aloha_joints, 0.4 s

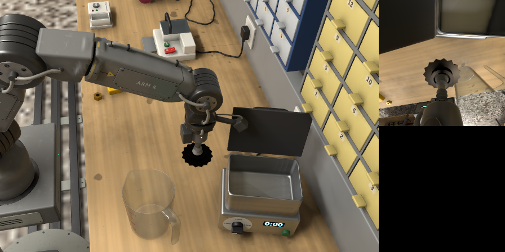R joints 32 25 25 93 -12 64 -4, 540 -106 162, 0 0 -100, 0 -100 0, 0. Torso joints 503. Camera 365 -682 929, 17 64 -75, 98 -21 4
[0.561, 0.435, 0.444, 1.629, -0.201, 1.125, -0.066, 0.00, 0.503]

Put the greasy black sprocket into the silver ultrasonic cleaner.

[0.556, 0.655, 0.435, 1.203, -0.268, 1.339, -0.140, 0.00, 0.504]
